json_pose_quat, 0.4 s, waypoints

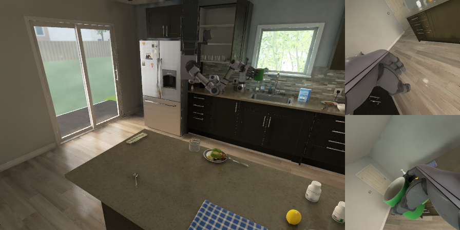R 633 -464 601, 88 -43 -21, -44 -90 0, 72, tips 15 1 126, 24 88 126, 5 88 125, -14 87 122, -36 85 110. L 399 303 195, 6 -6 -100, -70 71 -8, 35, tips 15 -21 125, 23 -72 125, 5 -72 125, -11 -40 66, -27 -38 60. Base. Camera 188 -2180 852, -16 91 -37, 98 17 0
{"right": {"position": [0.633, -0.464, 0.601], "rotation": [0.140, 0.757, -0.174, 0.614], "gripper": 0.072, "thumb": [0.015, 0.001, 0.126], "index": [0.024, 0.088, 0.126], "middle": [0.005, 0.088, 0.125], "ring": [-0.014, 0.087, 0.122], "little": [-0.036, 0.085, 0.110]}, "left": {"position": [0.399, 0.303, 0.195], "rotation": [0.016, -0.382, 0.923, -0.038], "gripper": 0.035, "thumb": [0.015, -0.021, 0.125], "index": [0.023, -0.072, 0.125], "middle": [0.005, -0.072, 0.125], "ring": [-0.011, -0.040, 0.066], "little": [-0.027, -0.038, 0.060]}, "base": [0.000, 0.000, 0.000]}

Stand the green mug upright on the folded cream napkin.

{"right": {"position": [0.633, -0.463, 0.601], "rotation": [0.142, 0.757, -0.176, 0.613], "gripper": 0.057, "thumb": [0.017, 0.026, 0.126], "index": [0.024, 0.074, 0.126], "middle": [0.005, 0.081, 0.125], "ring": [-0.014, 0.082, 0.122]}, "left": {"rotation": [0.017, -0.382, 0.923, -0.039], "index": [0.023, -0.071, 0.125], "ring": [-0.011, -0.040, 0.067], "little": [-0.027, -0.037, 0.059]}, "base": [-0.005, -0.010, -0.263]}
